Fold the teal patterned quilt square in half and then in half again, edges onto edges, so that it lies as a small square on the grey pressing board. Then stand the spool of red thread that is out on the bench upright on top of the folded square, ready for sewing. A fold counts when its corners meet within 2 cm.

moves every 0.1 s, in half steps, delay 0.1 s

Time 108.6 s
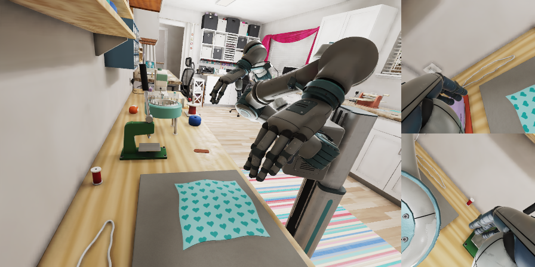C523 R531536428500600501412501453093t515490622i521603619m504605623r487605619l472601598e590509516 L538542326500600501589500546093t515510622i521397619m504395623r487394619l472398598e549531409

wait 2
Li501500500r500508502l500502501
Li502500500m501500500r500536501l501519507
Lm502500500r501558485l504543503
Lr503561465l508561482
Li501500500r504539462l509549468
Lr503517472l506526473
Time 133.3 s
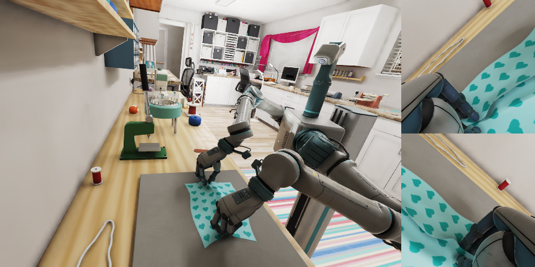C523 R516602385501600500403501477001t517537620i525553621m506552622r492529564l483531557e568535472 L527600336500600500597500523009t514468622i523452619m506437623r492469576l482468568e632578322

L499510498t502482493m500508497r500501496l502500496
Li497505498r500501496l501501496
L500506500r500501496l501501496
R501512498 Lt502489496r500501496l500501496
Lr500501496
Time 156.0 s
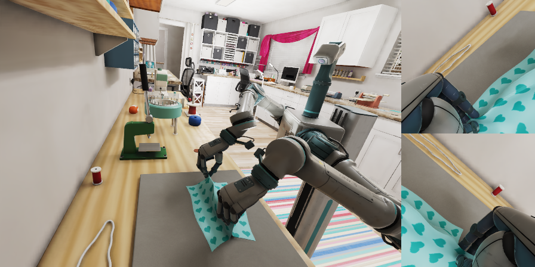C523 R516593384500600500403500477001t517537620i525553620m506553622r492529564l483531557e569531472 L526591336500600501597500523000t515461622i524449620m506449623r492472564l483469556e629575320

hold
hold
L506500502
L511500503499500502500
L514500502
L512500502
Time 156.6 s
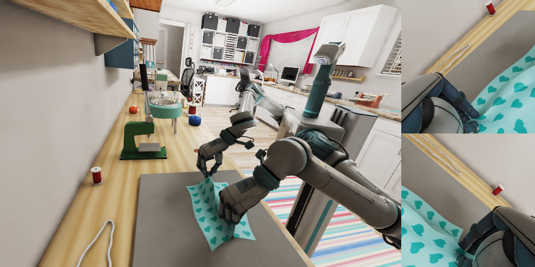C523 R516593384500600500403500477001t517537620i525553620m506553622r492529564l483531557e569531472 L528592336499600500597501523000t515461622i524449620m506449623r492472564l483469556e632576321

L508500502
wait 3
Lt502490496i499502499m500502498r499499502l500499503
Lt501502499i500492502m500492500r499499506l500500505
Lt500510500i501485503m500485500r499498512l500500511
Lt500512501i500485503m500485501l499499511
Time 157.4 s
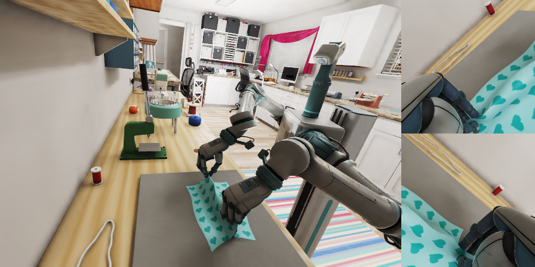C523 R516593384500600500403500477001t517537620i525553620m506553622r492529564l483531557e569531472 L529592336499600500597501523001t515461621i524445621m506445622r492471569l483469559e633576321

Lt500510501r500498506
Lt500504500i499497500m500497500r500499502l499499505
Lr500499501
hold
Ll500499501
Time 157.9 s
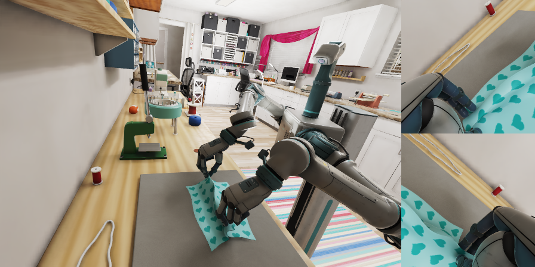C523 R516593384500600500403500477001t517537620i525553620m506553622r492529564l483531557e569531472 L529592336499600500597501523024t515472622i523433623m506433623r491469578l482468570e632576321

hold
hold
hold
Lt500512500i500487500m500487500
Lt500514500i500486500m500486500
hold
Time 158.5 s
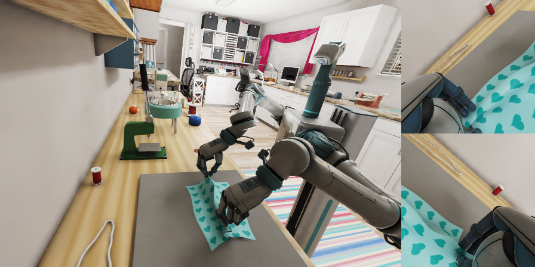C523 R516593384500600500403500477001t517537620i525553620m506553622r492529564l483531557e569531472 L529592336499600500597501523036t515477622i523427623m506427623r491468578l481468570e632576321

hold
hold
hold
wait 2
L500506500
L499514502
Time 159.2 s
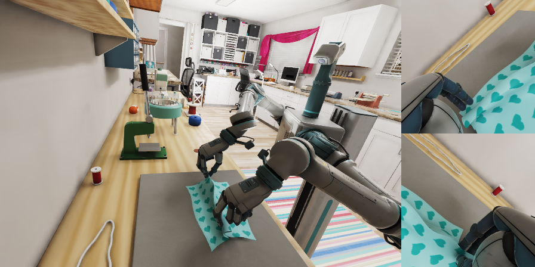C523 R516593384500600500403500477001t517537620i525553620m506553622r492529564l483531557e569531472 L529592336499600500597501523052t515486622i523419623m506419623r491468578l481468570e633577322

L499522502498500499500
L499526502
L499524502501498498500
L501524502
L499518502500500500500
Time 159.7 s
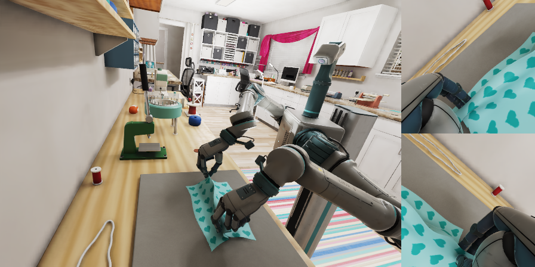C523 R516593384500600500403500477001t517537620i525553620m506553622r492529564l483531557e569531472 L529598337500600500597500524052t515486622i523419623m506419623r491468578l481468570e634577322

L500508500
L500502500
hold
hold
L498500499t500496500i500506500m500505500
hold
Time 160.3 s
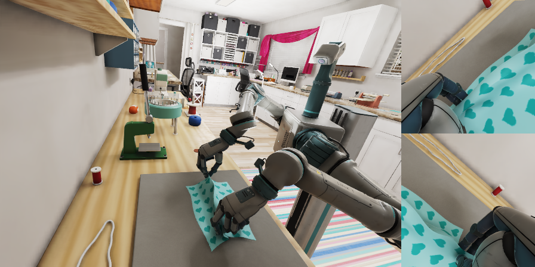C523 R516593384500600500403500477001t517537620i525553620m506553622r492529564l483531557e569531472 L529600337500600500597500523052t515486622i523419623m506419623r491468578l481468570e634577322

L498500499501502498500m500505500
Lt500498500i500504500m500504500
hold
Lt500498500
Lt500497500
Li500501500m500502500l501500500
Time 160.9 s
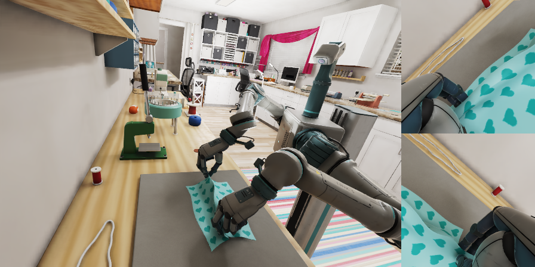C523 R516593384500600500403500477001t517537620i525553620m506553622r492529564l483531557e569531472 L529600337501600500597499522039t515481622i523427623m506427623r491468578l481468570e634577322

Lt500496500i500504500m500505500
L500500500499498502500t500495500
Li500504500m500504500l500500501
Lt500496500
Lt500499500i501500500
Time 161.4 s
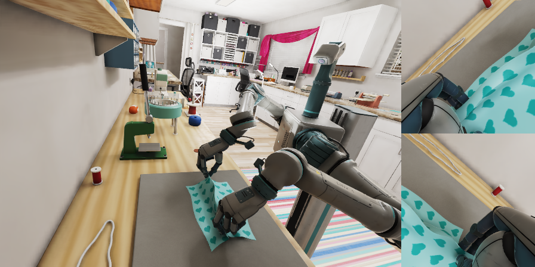C523 R516593384500600500403500477001t517537620i525553620m506553622r492529564l483531557e569531472 L529600337500600500597500523029t515475622i523432623m506432623r491468578l482468570e634577322

Lt500494499i500502500m500503499r500501498l501500499
Lt500498500i500501500m500501500r500501500l501500500
Lt500495499i500502500m500502500r500501499l501500500
Lt500501500i500499500m500499500r500500501
Li500499500m500499500
hold
L500504500r500500499
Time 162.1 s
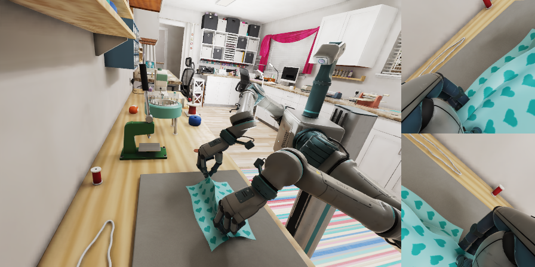C523 R516593384500600500403500477001t517537620i525553620m506553622r492529564l483531557e569531472 L529600337500600500597500523024t515472621i524433623m506433623r491469579l482468570e634577322

L500506500
L500506500i500501500
L500506500
L500506500t500494498i500503499m500503499r500500498l500500499
L500508500t501488497i499505499m500505499r500501496l501501497
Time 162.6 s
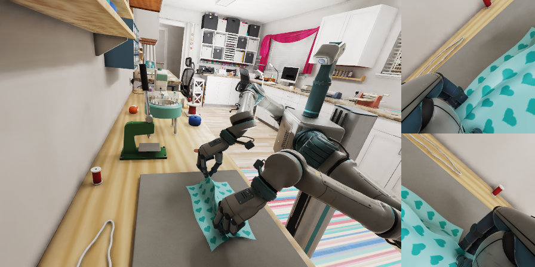C523 R516592384500600500403500477001t517537620i525553620m506553622r492529564l483531557e569531472 L529601337500600500597500523024t515472621i523433623m506433622r492469578l482468570e635578322

Lt501487496i499506499m500506498l502501496
Lt501490497m500505499r500501496l502501496
L500506500t499509503i501496501m500495502r500499502l500499502
Li501494501l499498504
Li501493501
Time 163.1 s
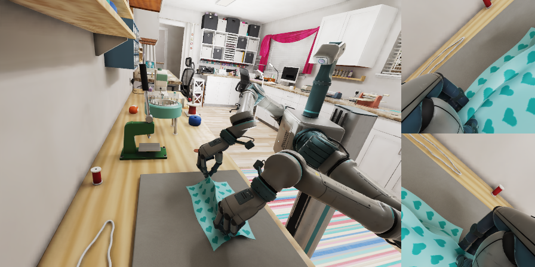C523 R516593384500600500403500477001t517537620i525553620m506553622r492529564l483531557e569531472 L529601337500600500597500523008t516461618i523438622m506439621r492470575l483469566e635578322

Lt500506502i501494501m500494502
Li501495501l500500502
Lt500505501l500500501
Lt500496501i500506500m500503501
Li500508499
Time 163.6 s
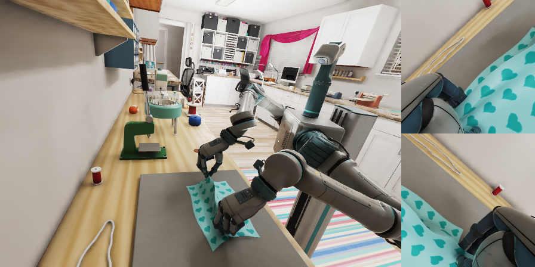C523 R516592385500600500403500477001t517537620i525553620m506553622r492529564l483531557e569531472 L529601337500600500597500523022t515470622i524431623m506434622r492468578l482468570e634578322

Li500508499m500504500
L501508498t500495500i500505499m500505500
Lt500495500m500505500
L498506499i500503499m500505500
L498506499t500495500i500501500m500505500
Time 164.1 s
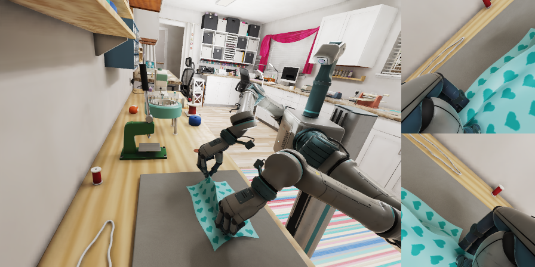C523 R516592385500600500403500477001t517537620i525553620m506553622r492529564l483531557e569531472 L529600337500600500597500523008t515464622i524441622m506441623r492468578l482468570e634577322

Lt500495499m500505500
Lt501494499i500499500m500505500
Lt501494499i500504499m500506499
Lm500504500
Lt500499500i500505499m500500499
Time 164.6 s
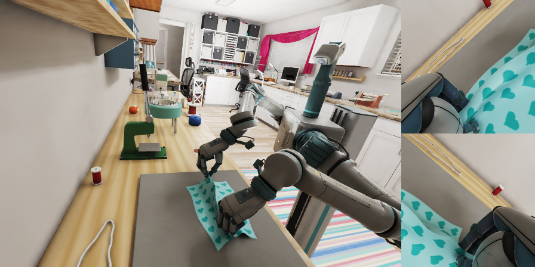C523 R516592385500600500403500477001t517537620i525553620m506553622r492529564l483531557e569531472 L529600337500600500597500523002t515461623i524442622m506446624r492468578l482468570e634577322

Lt500499499i500505499
Li499505499
Li499506498
Lt501496498i499503499m500502499
Lt501489496i498505498m500505498r500501497l501500498
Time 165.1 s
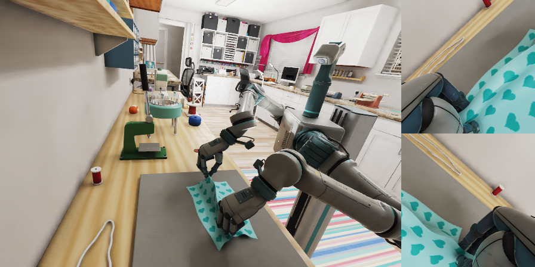C523 R516592384500600500403500477001t517537620i525553620m506553622r492529564l483531557e569531472 L529600337500600500597500523000t515461622i524447621m506445623r492468578l482468570e634577322

Lt502482493i497508497m499508496r500501496l501501496
Lt503480492m499509496r500501496l502501496
L500508500i498509497r500501496l502501496
Lr500501496l502500496
Lr500501496l501501496
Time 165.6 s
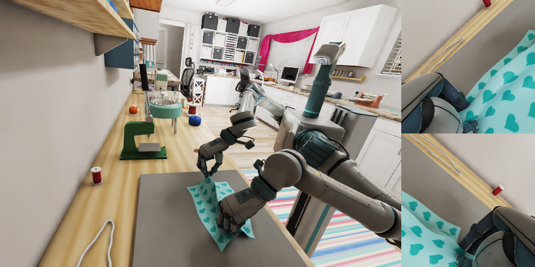C523 R516592385500600500403500477001t517537620i525553620m506553622r492529564l483531557e569531472 L529601337500600500597500523000t515459622i524447621m506447622r492470573l483469564e634577322

Lr500501496l501501496
Lr500501496l500501496
Lr500501496
Lt502486494i498505498m500504498r500500498l500500499
Lt501503499i500491502m501489501r500499503l500500502
Lt500523501i502475503m501476502r499498506l499499506
Lt500532501i501473502m500472501r499499505l499498511
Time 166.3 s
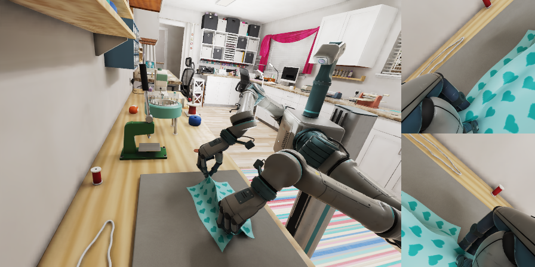C523 R516592385500600500403500477001t517537620i525553620m506553622r492529564l483531557e569531472 L529601337500600500597500523002t515460621i524443622m506443622r492471570l483470560e634577322

Lt500534500i499479500m500471500
Lt501526498i498482498m499477498r500499503
Lt501518497m499484498r500499503
L501506498t501510499i500499500m500495500
Lt500492501i500508501m500508501r500500499l501500500
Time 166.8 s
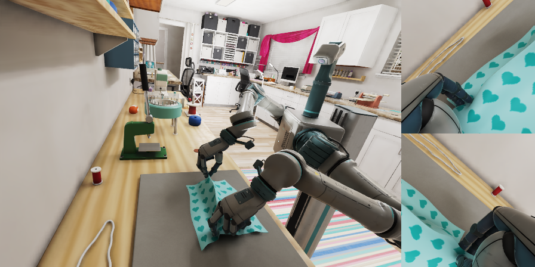C523 R516593384500600500403500477001t517537620i525553620m506553622r492529564l483531557e569531472 L529601337500600500597500523071t516497620i523413622m506410621r491469577l482468569e634577322

Lt500481502i500513501m500515501r500501496l501500497
Lt500477500i500514500m500515500l502501496
Lr500501496
Lt501488498i500506499m500506499r500501496l502500496
L498504499t500497500m500503500r500501496l501500496
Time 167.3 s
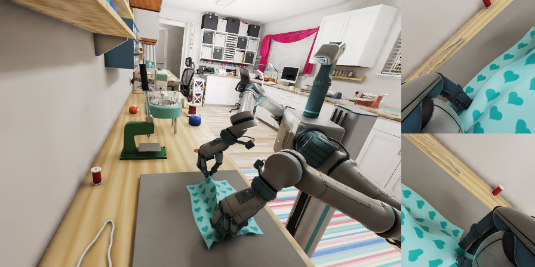C523 R516592384500600500403500477001t517537620i525553620m506553622r492529564l483531557e569531472 L529601337500600500597500523039t516479621i523426623m506424622r492470574l483469566e634577322

L500504500t500502501r500501496
Lt499504501i500502500r500501496l501500496
Lt499503501i500503501m500503501r500501496
Lr500500497l501500500
Lr500499500l500500503
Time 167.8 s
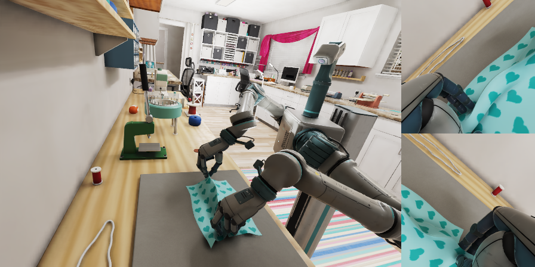C523 R516592384500600500403500477001t517537620i525553620m506553622r492529564l483531557e569531472 L529601337500600500597500523034t515477621i523430623m506427622r492471568l483469560e634577322

Li500503499m500503500r500499502l500499505
Lt500500501r500499503l500499505
Lr499500503l500499505
Lt500501500r499500503
Ll500500503
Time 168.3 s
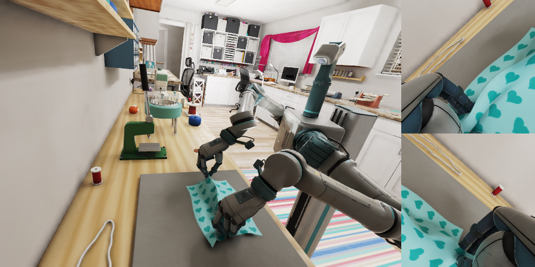C523 R516592384500600500403500477001t517537620i525553620m506553622r492529564l483531557e569531472 L529601337500600500597500523030t515477622i523433622m506430622r492470573l483469565e634577322

Lr500500501l500500503
hold
Li501500501r500499501l500499502
Lt500503501i501497501m500497501
L498504499t500512502i501486501m501487502r500499501l500499502
L496504499t500521501i500474499m501476501r500500501l500499502
L494506498t500521500i500473498m500474500r500500501
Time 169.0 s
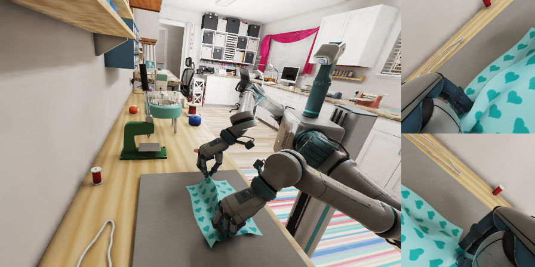C523 R516592384500600500403500477001t517537620i525553620m506553622r492529564l483531557e569531472 L528600337500600500597500523042t515482622i524425624m506425623r491469577l482468569e634577322

L494508498t500520498m500477498r500500501l500500502
L494506498t500515497m499484498
L494506498t500511498m500489498
L492504498t500507499m500494500
L492502498t500498501
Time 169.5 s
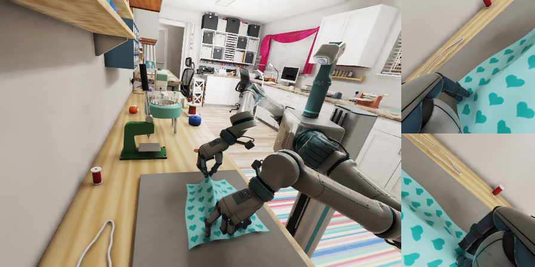C523 R516593384500600500403500477001t517537620i525553620m506553622r492529564l483531557e569531472 L527601337500600500597500523093t515508620i524403621m506397621r491469578l481468570e633577322

L493502496t500495502m500500501
L492504498t500493502i500501500m500501501
L494504498t500489502i499504501m500507502r500501498l501500499
L494506498t500483501i499507501m500510501r500501496l502501496
L496506499t500479501i499508502m500513501
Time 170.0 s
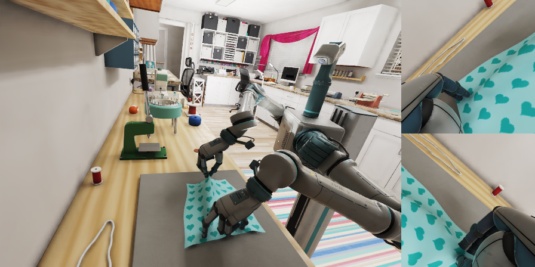C523 R516592385500600500403500477001t517537620i525553620m506553622r492529564l483531557e569531472 L525601336500600500597500523089t515504622i524404621m506397623r491469578l482468570e631576321

Lt501480499i500509501m500513500r500501496l502501496
L501506498t501488499i500506501r500501496l502500496
Lt501496500r500501496l501500496
Lt500501500r500501496l501501496
Lt500503500r500501496l500500497
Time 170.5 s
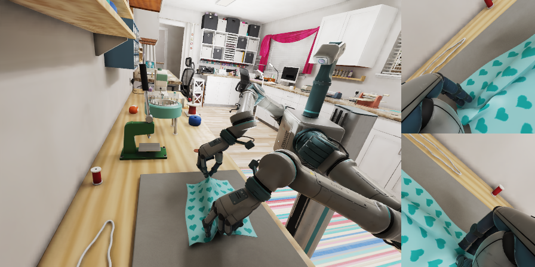C523 R516593384500600500403500477001t517537620i525553620m506553622r492529564l483531557e569531472 L525601336500600500597500523057t515485622i523415623m506410623r492471572l484469562e631576321

Lt500504500r500500496l500500499
Li500501500m500502500r500499498l500499502
Lr500499501l500499504
Lr500499502l500499505
Lt500502500r500500502l500500502
L501502498t500503500r500500502l500500502
L501498498t500504500i500499500m500502500r499499503l500499504
L500496500t500504500i500498500r499499504l499499504
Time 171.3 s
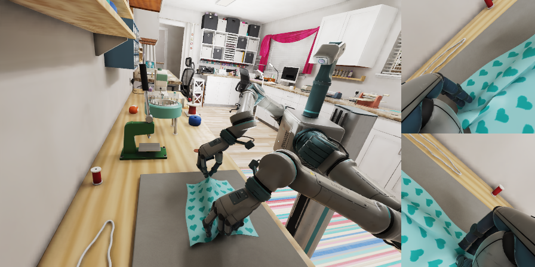C523 R516593384500600500403500477001t517537620i525553620m506553622r492529564l483531557e569531472 L525600336500600500597500523060t515489622i523415623m506411623r492470573l483469564e631576321

Ll499498504
L500500506r500500502l500499502
L499502510499502502500l500499502
L500500508r500500501
L501500504
